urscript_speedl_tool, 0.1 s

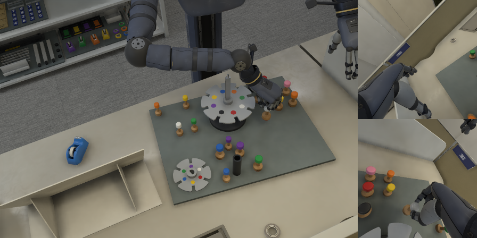R 214 934 796, 0 100 0, 93 0 -36, 10, tips 15 29 124, 15 63 126, 7 44 63, -10 41 57, -21 40 52. L 405 743 784, 0 100 0, -21 0 98, 96, tips 15 12 123, 21 -106 124, 4 -106 125, -13 -107 122, -28 -104 102. Camera 1045, -8 77 63, 99 10 0

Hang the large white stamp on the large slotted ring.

speedl(in_tool([-0.061, -0.068, -0.024, 0.02, -0.01, -0.53]), a=5) # right
rq_move(255) # right
set_thumb([0.000, 0.000, 0.000]) # right
set_index([0.000, 0.000, 0.000]) # right
set_middle([0.000, 0.000, 0.000]) # right
set_ring([0.000, 0.000, 0.000]) # right
set_little([0.000, 0.000, 0.000]) # right
speedl(in_tool([0.000, 0.000, 0.000, 0.00, 0.00, 0.00]), a=5) # left
rq_move(0) # left
set_thumb([0.000, 0.000, 0.000]) # left
set_index([0.000, 0.000, 0.000]) # left
set_middle([0.000, 0.000, 0.000]) # left
set_ring([0.000, 0.000, 0.000]) # left
set_little([0.000, 0.000, 0.000]) # left
